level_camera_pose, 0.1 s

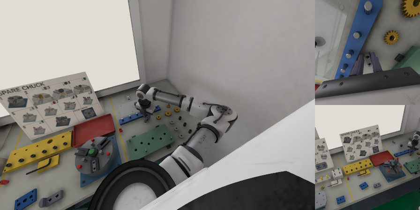R -71 590 413, 0 100 0, 91 0 -41, 22. Base. Head -26 49. Camera 1461, 0 75 66, 100 0 0
R482647353500600500591500459022 B500500500 E500500

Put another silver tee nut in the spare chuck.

R482647353500600500591500459000
